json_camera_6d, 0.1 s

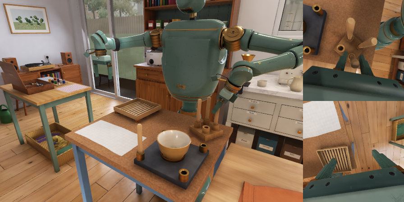R -290 -151 1077, 1 93 36, -81 -21 55, 110. L 307 40 852, -32 77 55, 58 -30 76, 36. Base. Camera 1334, -1 -93 -36
{"right": {"position": [-0.290, -0.151, 1.077], "rotation": [-0.591, 0.298, -0.750, -0.807, -0.207, 0.553], "gripper": 0.110}, "left": {"position": [0.307, 0.040, 0.852], "rotation": [-0.748, -0.565, 0.347, 0.579, -0.301, 0.758], "gripper": 0.036}, "base": [0.000, 0.000, 0.000]}

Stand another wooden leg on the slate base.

{"right": {"position": [-0.290, -0.151, 1.077], "rotation": [-0.591, 0.297, -0.750, -0.807, -0.207, 0.553], "gripper": 0.110}, "left": {"position": [0.306, 0.041, 0.853], "rotation": [-0.749, -0.564, 0.347, 0.578, -0.300, 0.759], "gripper": 0.036}, "base": [0.000, 0.000, 0.000]}
